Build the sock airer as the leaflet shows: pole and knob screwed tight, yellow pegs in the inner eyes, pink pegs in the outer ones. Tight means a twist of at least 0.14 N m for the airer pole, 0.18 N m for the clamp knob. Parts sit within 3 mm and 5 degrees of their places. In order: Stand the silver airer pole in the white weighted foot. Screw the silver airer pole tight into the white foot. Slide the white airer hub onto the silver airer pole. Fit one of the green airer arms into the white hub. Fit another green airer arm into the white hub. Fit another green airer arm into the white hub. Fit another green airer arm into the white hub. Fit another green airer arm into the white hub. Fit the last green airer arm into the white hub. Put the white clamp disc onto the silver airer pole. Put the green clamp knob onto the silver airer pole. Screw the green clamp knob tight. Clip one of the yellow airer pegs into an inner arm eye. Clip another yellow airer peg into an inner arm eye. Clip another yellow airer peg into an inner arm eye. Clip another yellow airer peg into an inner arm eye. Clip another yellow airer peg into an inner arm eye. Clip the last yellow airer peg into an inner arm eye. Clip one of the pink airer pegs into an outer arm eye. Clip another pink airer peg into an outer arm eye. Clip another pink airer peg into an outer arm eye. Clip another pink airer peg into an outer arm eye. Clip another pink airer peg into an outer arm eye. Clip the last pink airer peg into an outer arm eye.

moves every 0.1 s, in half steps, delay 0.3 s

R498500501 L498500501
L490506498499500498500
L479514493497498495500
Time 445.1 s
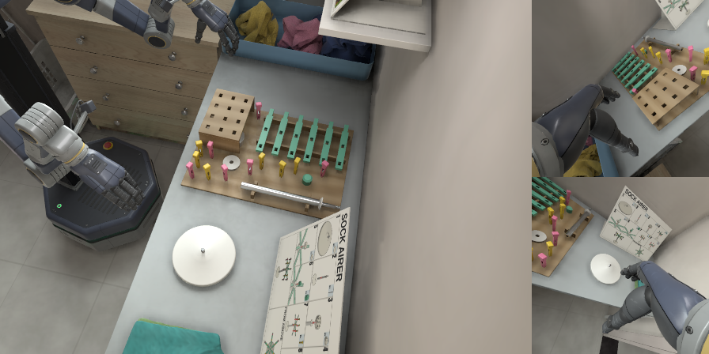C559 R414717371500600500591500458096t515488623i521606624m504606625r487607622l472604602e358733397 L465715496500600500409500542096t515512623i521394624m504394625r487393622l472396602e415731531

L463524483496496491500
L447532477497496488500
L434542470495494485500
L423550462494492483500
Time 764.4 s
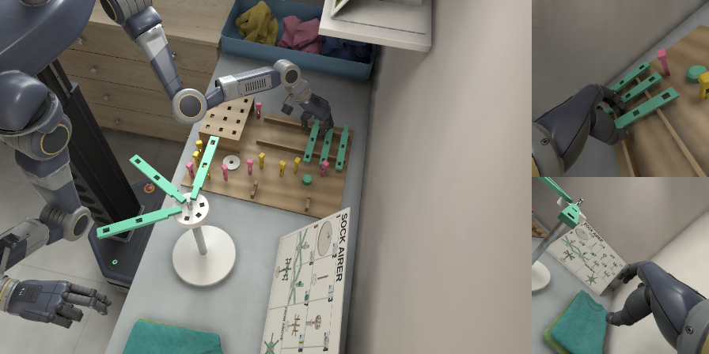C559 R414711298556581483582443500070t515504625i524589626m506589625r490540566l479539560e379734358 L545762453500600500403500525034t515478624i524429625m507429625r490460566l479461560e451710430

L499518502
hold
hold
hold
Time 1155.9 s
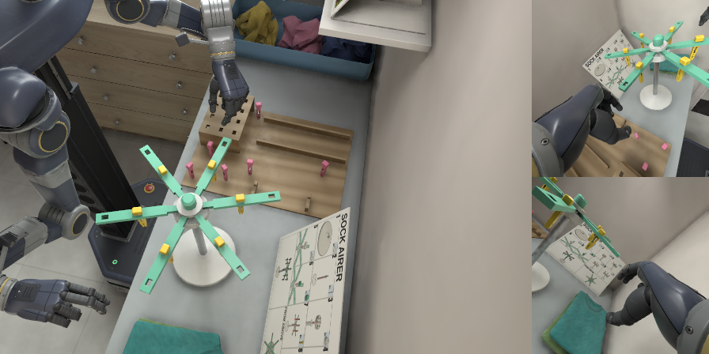C559 R414710298556581483582443500070t515504625i524589626m506589625r490540566l479539560e379732358 L474700415471593479441500581021t515479625i515428625m506456574r490460566l479461560e468706501

L504604491497500505500e415544481
L504602484
L504596484
L501588489
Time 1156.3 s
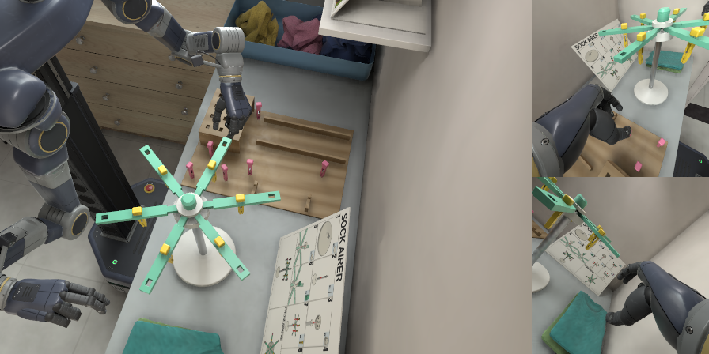C559 R414709298556581483582443500070t515504625i524589626m506589625r490540566l479539560e379732358 L474722416463589473441500581021t515479625i515428625m506456574r490460566l479461560e444723502

L502576493
L501558496e466510483
L500540500
L501522502
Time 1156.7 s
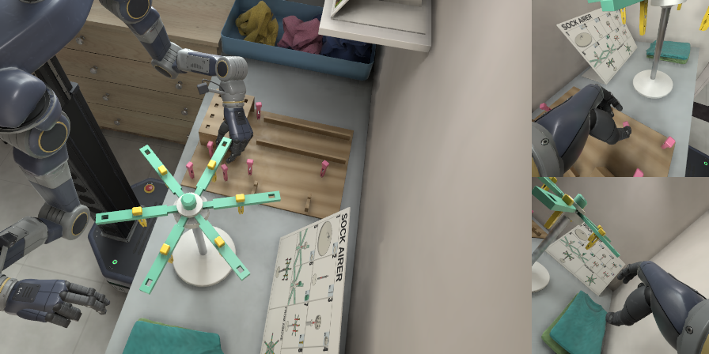C559 R414710298556581483582443500070t515504625i524589626m506589625r490540566l479539560e379732358 L475742413462588472441500581021t515479625i515428625m506456574r490460566l479461560e428730495

hold
hold
hold
L498506499
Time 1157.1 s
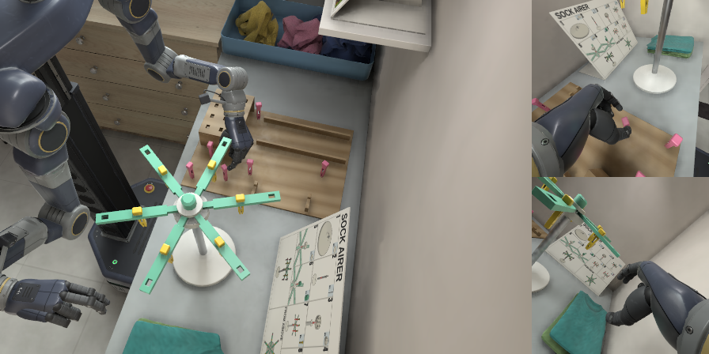C559 R414710298556581483582443500070t515504625i524589626m506589625r490540566l479539560e379732358 L475749413462588473441500581021t515479625i515428625m506456574r490460566l479461560e423732492

L498510499
L498516499
L498520499
L498522501
L498524501
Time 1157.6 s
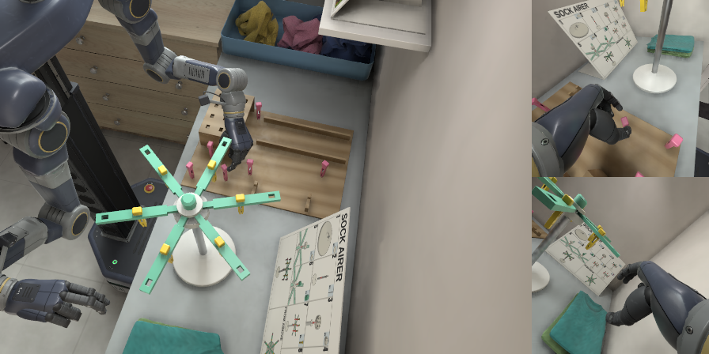C559 R414710298556581483582443500070t515504625i524589626m506589625r490540566l479539560e379732358 L475750413462588473441500581021t515479625i515428625m506456574r490460566l479461560e422732492

L498522501
L498516501
L501510502
hold
